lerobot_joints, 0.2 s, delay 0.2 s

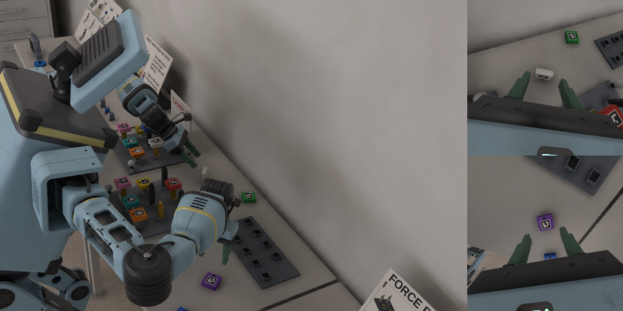R joints 112 86 -85 128 90 -90 4, 368 -398 103, 0 0 -100, 61 -79 0, 57. L joints 118 39 -105 120 -136 52 64, 531 64 86, 56 -40 -73, -58 -81 0, 58. Torso joints 401. Base. Camera -141 -1319 1114, 43 72 -55, 88 -48 6
{"right_j1.pos": 111.7, "right_j2.pos": 85.8, "right_j3.pos": -84.5, "right_j4.pos": 127.6, "right_j5.pos": 89.6, "right_j6.pos": -90.0, "right_j7.pos": 3.9, "right_grip.pos": 52, "left_j1.pos": 118.0, "left_j2.pos": 38.7, "left_j3.pos": -104.8, "left_j4.pos": 119.8, "left_j5.pos": -136.0, "left_j6.pos": 51.6, "left_j7.pos": 64.0, "left_grip.pos": 53, "t1.pos": 400.8, "forward.pos": 0.0, "left.pos": 0.0, "turn_left.pos": 0.0}

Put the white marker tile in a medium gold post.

{"right_j1.pos": 111.1, "right_j2.pos": 85.6, "right_j3.pos": -85.0, "right_j4.pos": 127.5, "right_j5.pos": 89.2, "right_j6.pos": -89.5, "right_j7.pos": 3.9, "right_grip.pos": 52, "left_j1.pos": 111.7, "left_j2.pos": 37.1, "left_j3.pos": -105.7, "left_j4.pos": 116.7, "left_j5.pos": -145.3, "left_j6.pos": 49.9, "left_j7.pos": 68.1, "left_grip.pos": 57, "t1.pos": 404.4, "forward.pos": 0.1, "left.pos": 0.0, "turn_left.pos": 0.0}
